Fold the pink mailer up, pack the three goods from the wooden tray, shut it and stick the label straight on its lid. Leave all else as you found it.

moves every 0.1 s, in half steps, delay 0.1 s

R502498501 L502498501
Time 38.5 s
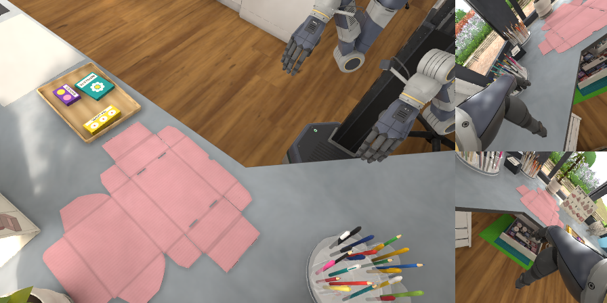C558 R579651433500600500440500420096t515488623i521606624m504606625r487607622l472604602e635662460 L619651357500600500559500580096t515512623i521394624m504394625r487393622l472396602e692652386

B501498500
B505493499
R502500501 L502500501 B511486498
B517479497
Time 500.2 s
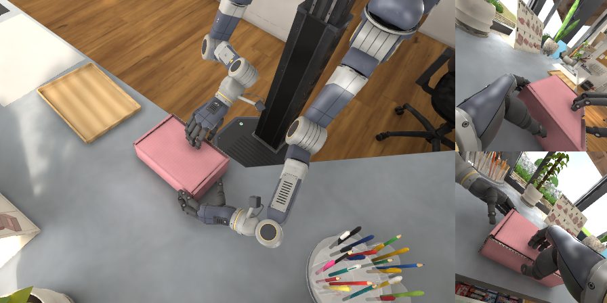C558 R502680368480595477436469429045t515517625i521577626m505577626r487577622l472579609e509673467 L502687331464534587593500538096t515513623i521394624m504394625r488393622l472396602e576658363

hold
R500474503m499500500 L494486481t500491502i500508502m500504500r500504500l500503502
R498448501502498499500 L487474464t500483502i500516502m500512500r500512500l500509505
R494442502502496499500 L490468461493496498500i500515501
R491450505502494499500 L497466466486490496500t500489500i500510500m500512500r500511500l500509504
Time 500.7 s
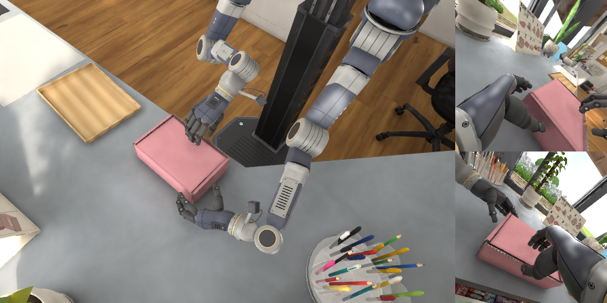C558 R501671368481596478437471428045t515517625i521577626m504577626r487577622l472579609e503671462 L500682323463537585592501540074t515497625i521410626m504405625r488404622l472404607e575653358

R481462506502486499500 L506464471480486496500t500491499i500508499m500512500r500511500l500509503
R474474504504478499500 L516466478476484494500t500490500i500510500m500512500r500511500l500509502
R469480504506476498500 L523468480473482494500t500489500i500510500m500512500r500511500l500513501
R470484502505476496500e468488512 L525468480473480494500t500489500i500512500m500512500r500512500l500513500
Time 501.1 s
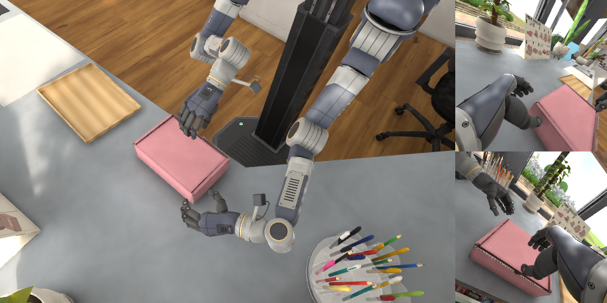C558 R495665368486597478450474418045t515517625i521577626m504577626r487577622l472579609e498669462 L503675317454554571586505551049t515485625i521421626m504420626r488418622l472418609e577658363

R469484501503474497500 L528468481473480494500t500491500i500511500m500512500r500512500l500511500
R469484501504474499500 L527468479473480494500t500493500i500506500m500505500r500507500l500505500
R469482504506474498500 L526468478475482493500t500497500i500503500m500505500r500506500l500504500
R467482505505474496500 L524470479475482493500t500501500i500502500m500501500
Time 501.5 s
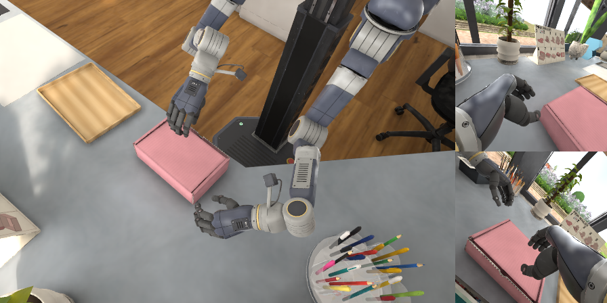C558 R489661368492598480467478408045t515517625i521577626m504577626r487577622l472579609e490665464 L508669311448569551577512562033t515477625i521430626m504429626r488429622l473427609e580662368

R466484503503474497500 L527478476473482494500t500495499i500504499m500503499
R469486504504474499500 L530486476473482494500t500498500i500501500m500501500
R470486502506474498500 L531492478473480494500i500499500
R472486501505476496500 L531496478473480494500t500501500
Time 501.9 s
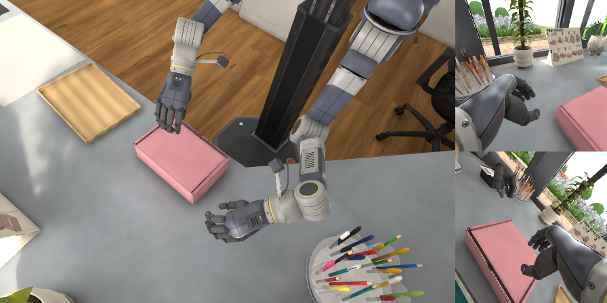C558 R481659369498598483486482403045t515517625i521577626m504577626r487577622l472579609e482660465 L515666304446580527568522570029t515475625i521431626m504430625r488430622l473428609e583666372

R470488505503474497500 L534500478473482494500
R468494509503474500500 L537502478472482493500
R464498510503474500500 L537500478472480493500
R463498509503474500500 L537500478473480494500
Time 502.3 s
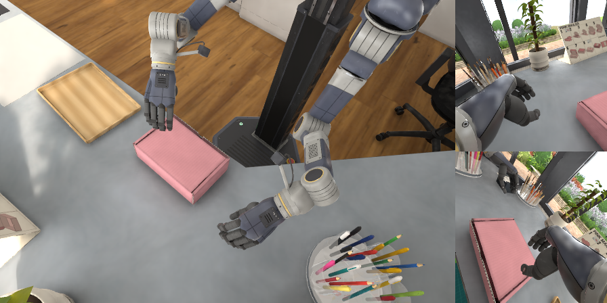C558 R475658370501599485503485401045t515517625i521577626m504577626r487577622l472579609e477655466 L522667299448585505560533573030t515476624i521431626m504430626r488430622l473428609e588669378

R463500509504474502500 L535502477475482493500
R465500509504474502500e473474503 L534502475475482493500
R467500508503474500500 L531502475473480494500
R467500508503474500500 L531502478472480493500
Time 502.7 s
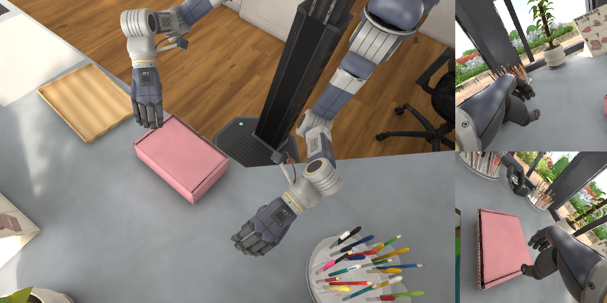C558 R467658372503599488524487404045t515517625i521577626m504577626r487577622l472579609e471650467 L529668292453586480551544574030t515476624i521431626m504430626r488430622l473428609e592672384

R468500509503474500500 L531504478472482493500
R467498511503474500500 L531506475473482494500
R467498511503474500500 L531512475473480494500
R467498511503474503500 L530516474473480494500
